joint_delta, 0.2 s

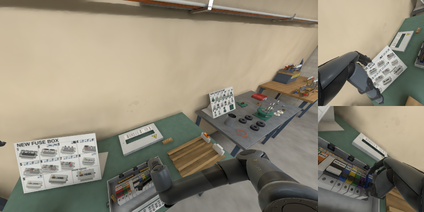R joints 37 49 -88 120 -2 -75 96, 430 -62 937, 3 -3 -100, 100 4 3, 23, tips 13 20 123, 26 74 125, 6 44 64, -14 42 56. L joints -21 73 49 122 91 -84 2, 430 465 1302, 0 0 -100, -97 26 0, 96, tips 17 13 122, 29 -106 123, 6 -107 125, -18 -107 121. Torso joints 831. Base. Head -14 34. Camera 136 -22 1605, 80 -20 -56, -25 -97 0

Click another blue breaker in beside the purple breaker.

R500503501503501500499485t504521495i498479494m500500500r500500500 Lt500500500i500500500m500500500 B500500500 E500500
